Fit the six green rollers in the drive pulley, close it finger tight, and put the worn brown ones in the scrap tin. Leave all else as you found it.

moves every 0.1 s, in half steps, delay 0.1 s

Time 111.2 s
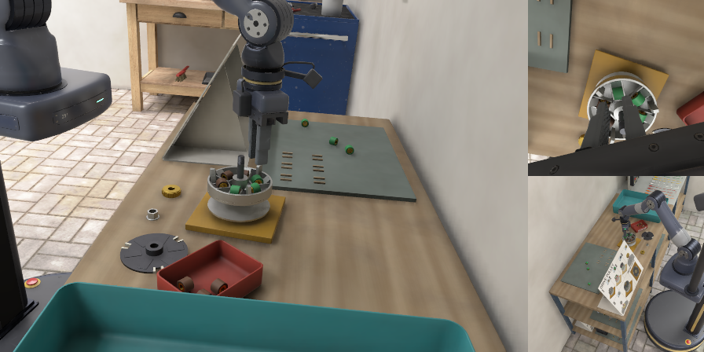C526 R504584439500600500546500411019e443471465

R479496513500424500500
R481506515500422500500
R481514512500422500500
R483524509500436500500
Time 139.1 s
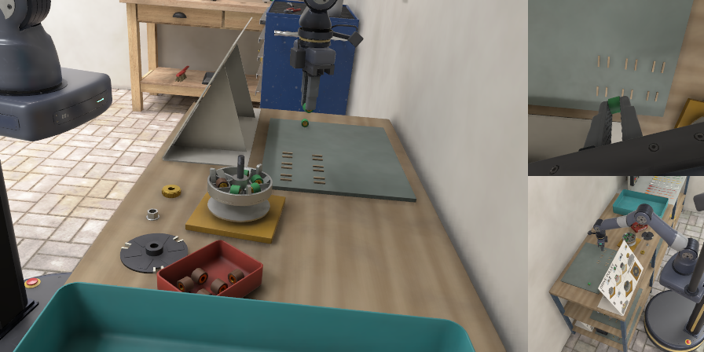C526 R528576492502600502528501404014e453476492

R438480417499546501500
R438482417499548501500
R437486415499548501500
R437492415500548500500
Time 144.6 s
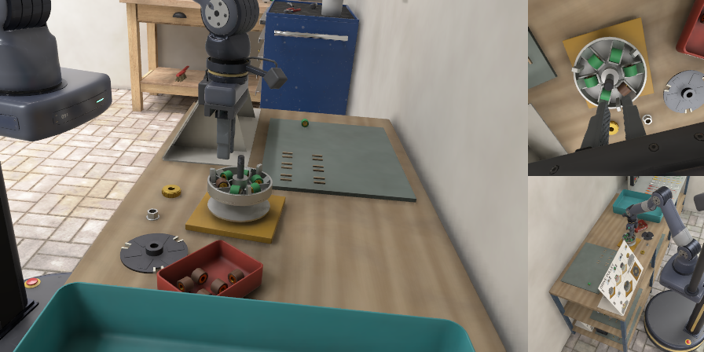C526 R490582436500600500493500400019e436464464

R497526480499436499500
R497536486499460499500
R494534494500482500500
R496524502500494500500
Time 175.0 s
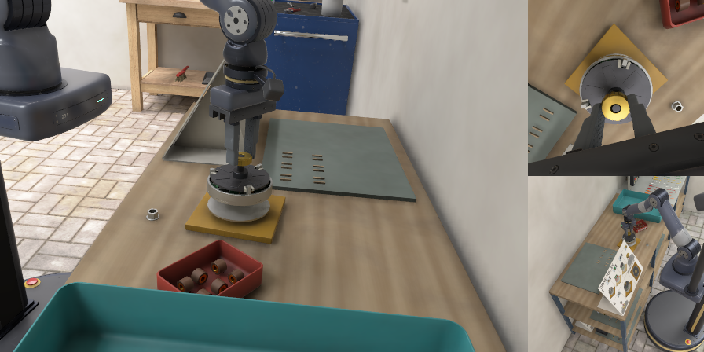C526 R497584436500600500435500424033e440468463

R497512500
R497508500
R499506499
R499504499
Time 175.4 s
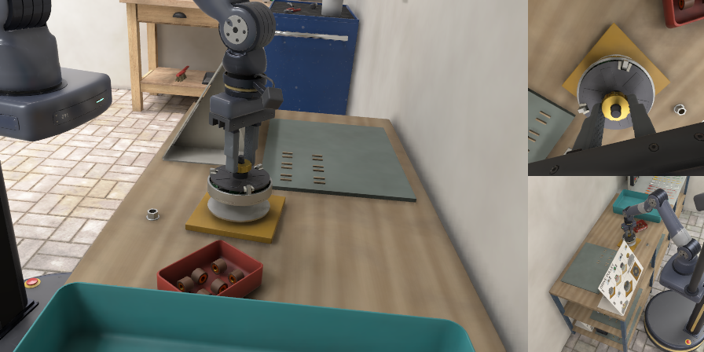C526 R496587436500600500435500424033e441470463

hold
hold
R497498500500500500517
hold
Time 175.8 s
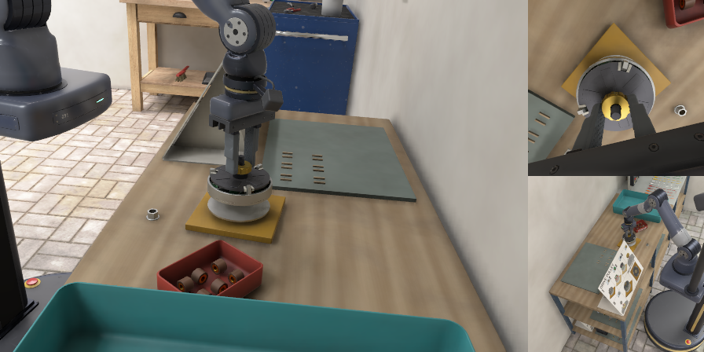C526 R496588436500600500435500424033e442470463

hold
R499500501
R499496501
R499478501
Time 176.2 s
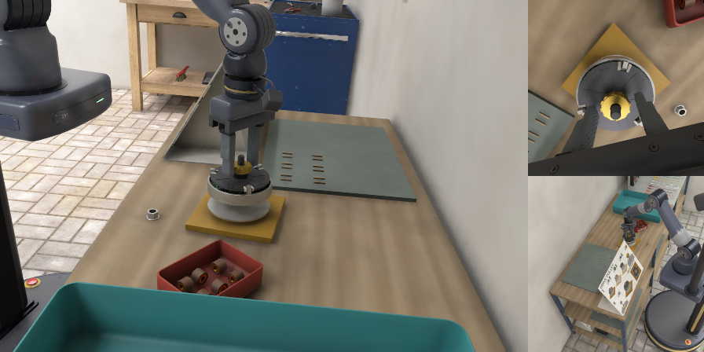C526 R496588436500600500435500424050e442470463

R499456501
R499438501501498499500
R493432499501492499480
R472456495500468500500
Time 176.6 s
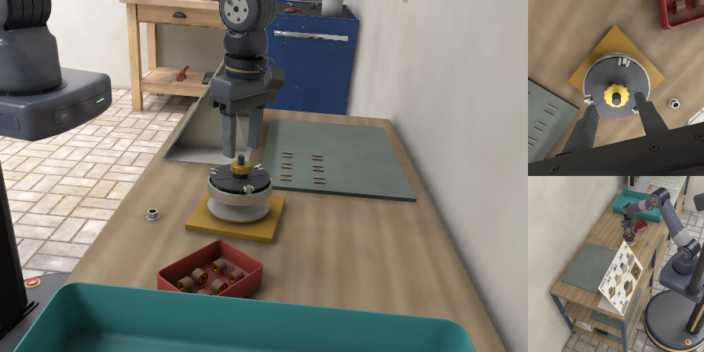C526 R497578436501600500436501423050e438466464

R452488493500442500500
R439514492500426500500
R433530489500420500500
R433538489500418500500
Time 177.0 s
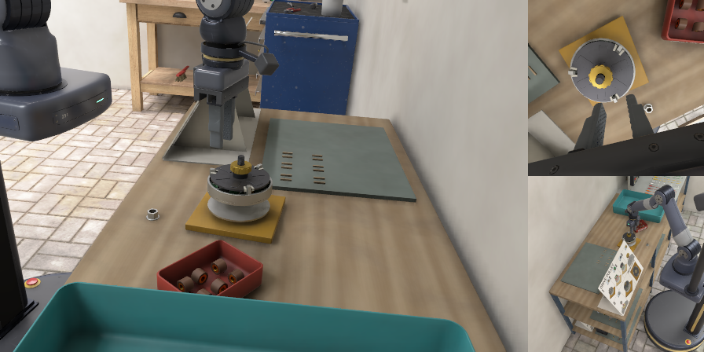C526 R486576434500600501475501403030e432461465

R435540490500418500500
R435542490499418499500
R433546492499418499500
R432548493499418501500
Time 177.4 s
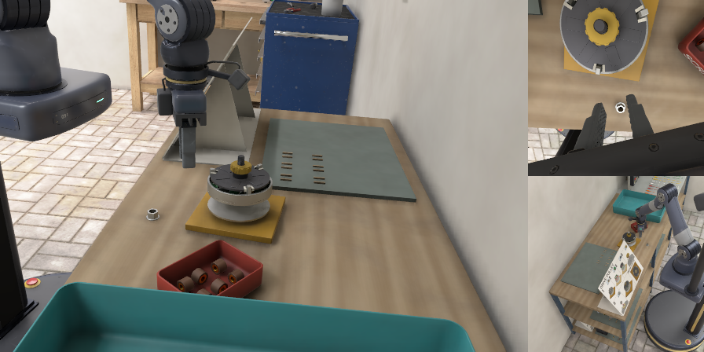C526 R472586432501600501535500406030e429460461

R435546493499424501500
R449536493500440500500
R466526495500458500500
R482514499499478501500
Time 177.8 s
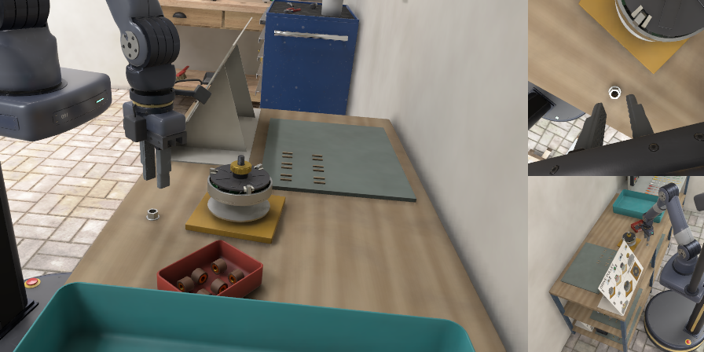C526 R460595430500600501576500435030e428462456

hold
hold
hold
R500520500
R501544499
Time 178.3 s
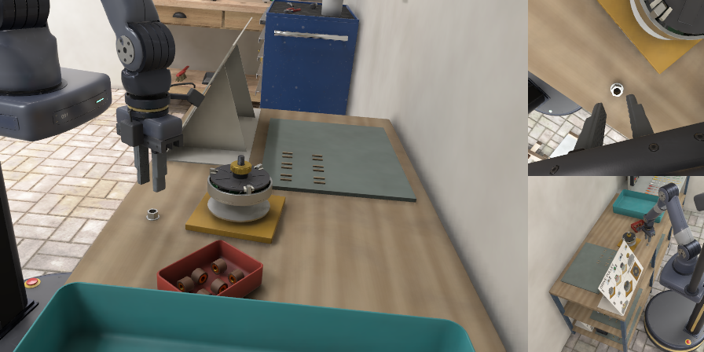C526 R459596430500600500580500439030e428463455

R501556499501498499500
R500554500
R499542501
R499524501
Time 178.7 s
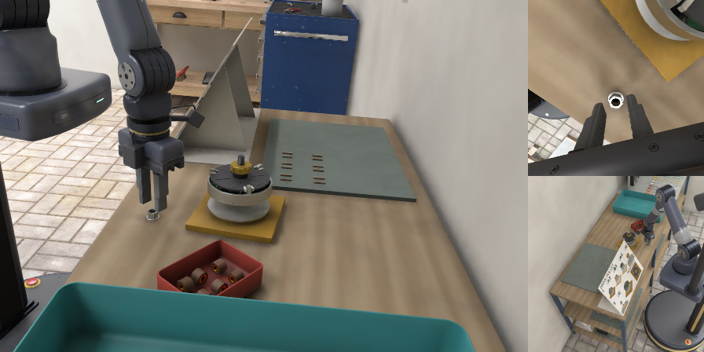C526 R459607430500600501580500440030e434470450

R499508499
R499502499
hold
R499500501500500500470
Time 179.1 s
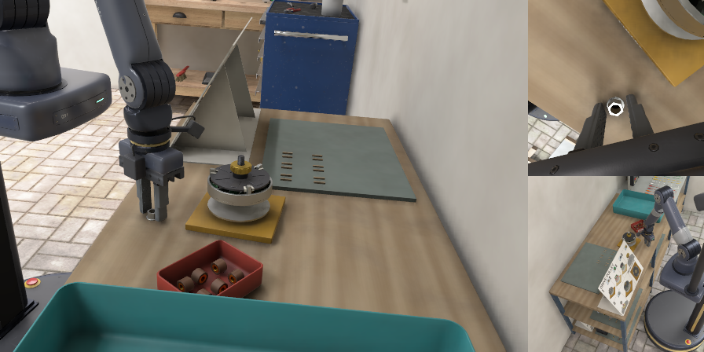C526 R459610430500600501580500440030e435473449

hold
hold
hold
hold
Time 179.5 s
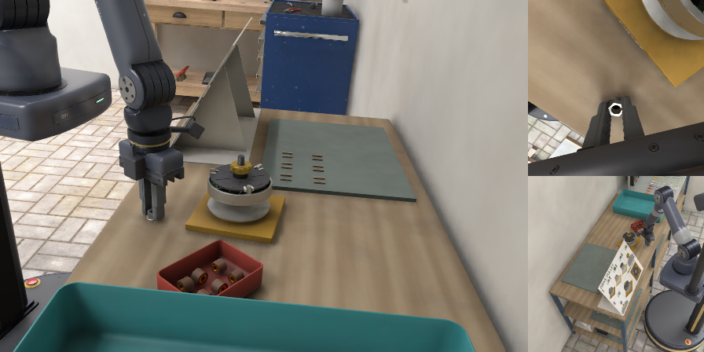C526 R459610430500600501580500440017e435473449

hold
R500478500
R504458501500492500500
R523436505500470500500
R544426509500446500500
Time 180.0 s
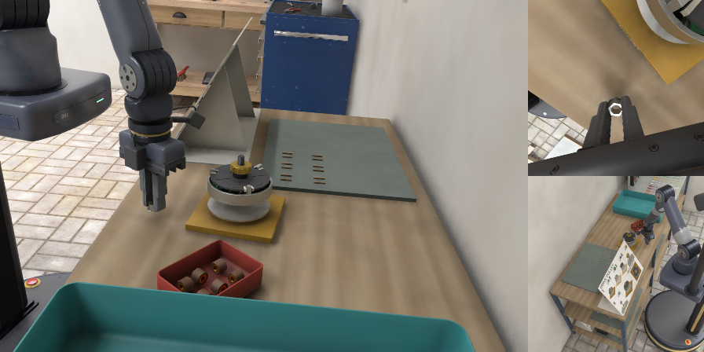C526 R460604430500600501583500444016e433469451

R558428511500430500500
R561440511500422500500
R563450510500422500500
R564452508500422500500
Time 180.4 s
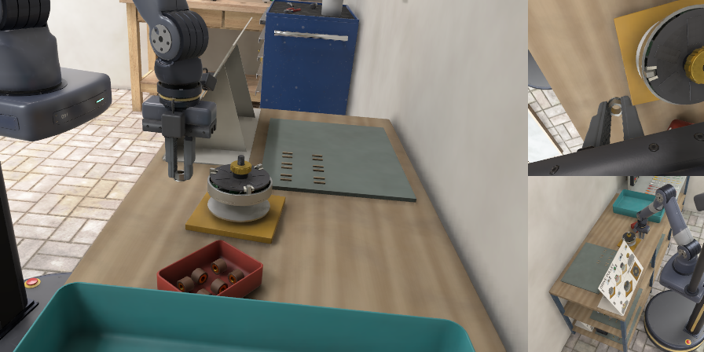C526 R473590433500600500600500494016e431463459

R563454510500420500500
R560458510501420499500
R563462510501420499500
R561468508500424500500
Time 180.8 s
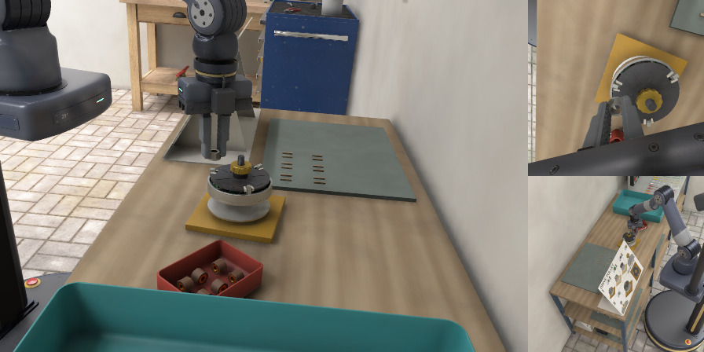C526 R487581435499600500586500551016e433463463

R548480507499440499500
R531492505500460497500
R514498502501480499500
R503498500
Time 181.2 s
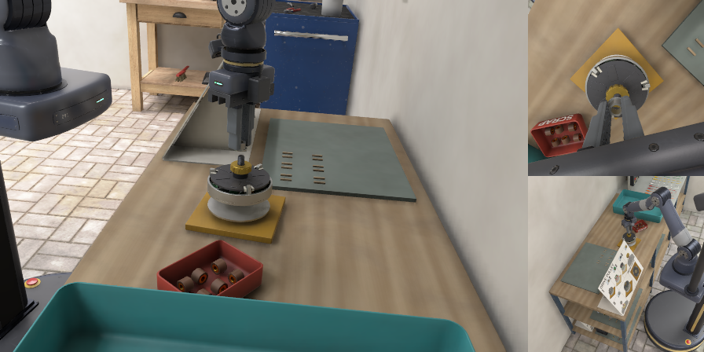C526 R496577436500600500560500580016e437465465

hold
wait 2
R497508500
R497516500
R497516500
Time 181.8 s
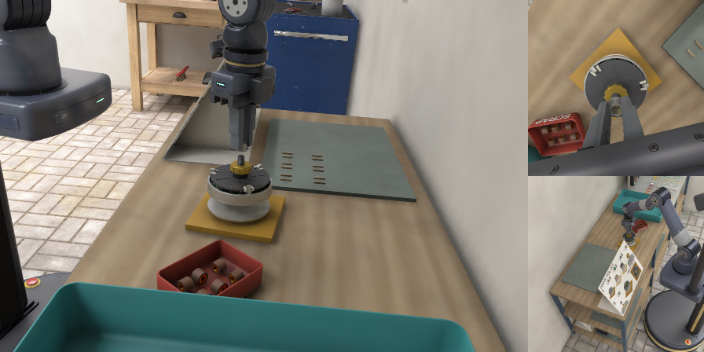C526 R496578436500600500559500581016e437465465

R497510500
R497508500
R499506499
R497506500
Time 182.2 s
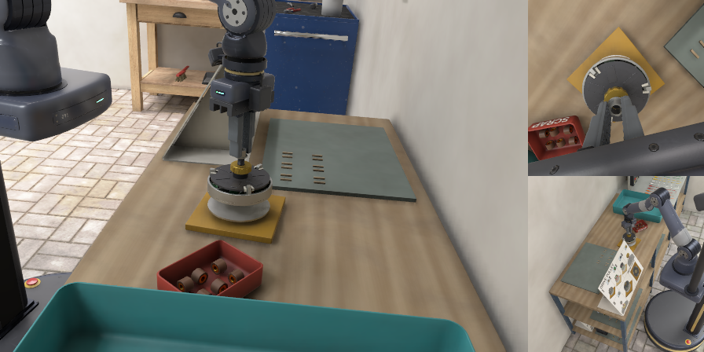C526 R496581436500600500559500581016e439467464

R499506501
R499506501
R497506500
R497502500500498500500
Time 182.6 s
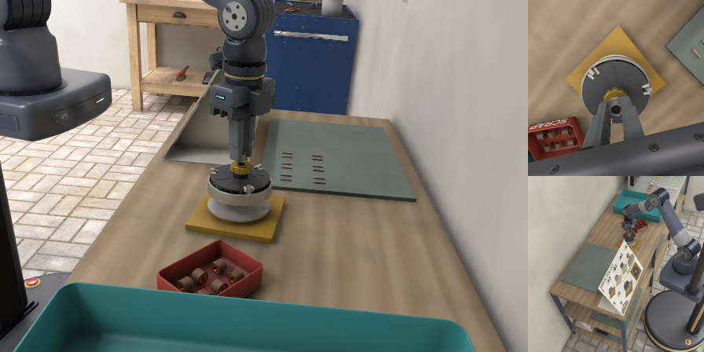C526 R496582436500600500559500581016e439468464

hold
R497502500500500500500
hold
R497502500500508500500
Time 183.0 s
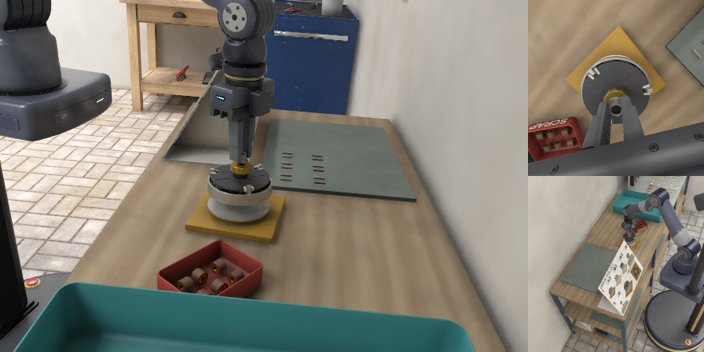C526 R496582436500600500558500581016e439468464

R497502500500548500500
R500502500500590500500
R499502499500610500500
R499502499500612500500
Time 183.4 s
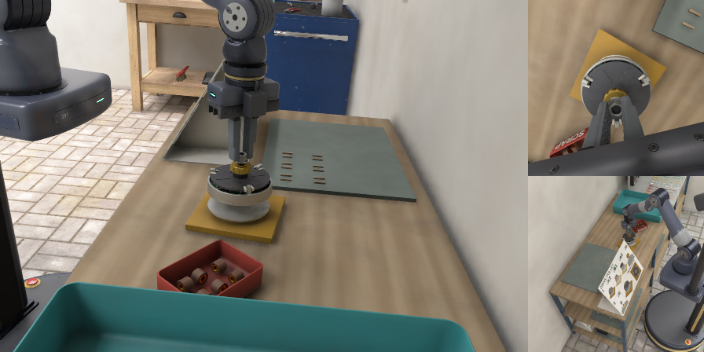C526 R497582436500600500588500548016e439468464

R499500499500616500500
R499500499500614500500
R499500499500614500500
R497500500500616500500
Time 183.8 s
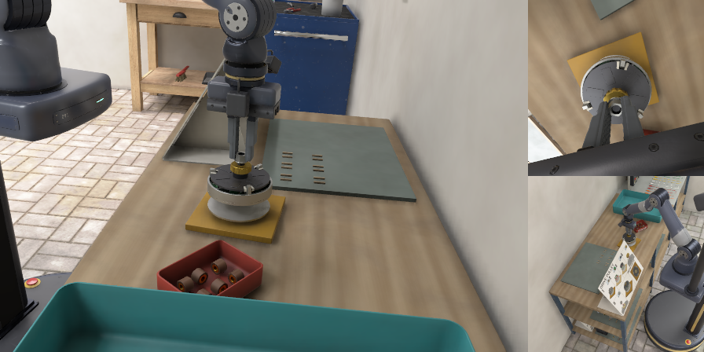C526 R497583436500600500597500477016e439468464

R497500500500614500500
R496500499500614500500
R496500499500612500500
R497500500500612500500
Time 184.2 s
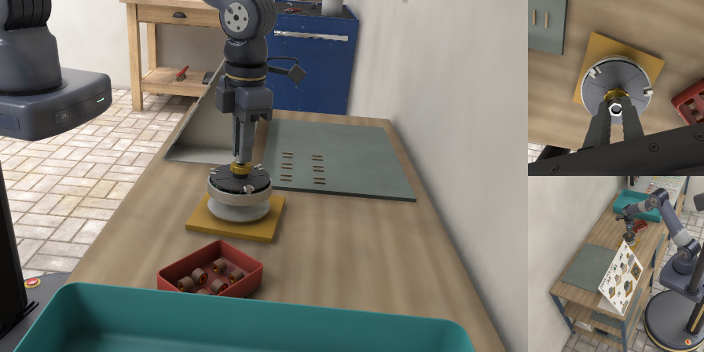C526 R497583436500600500536500407016e440468464

R496500502500614500500
R496500502501614499500
R496500502501614499500
R496500502501614501500
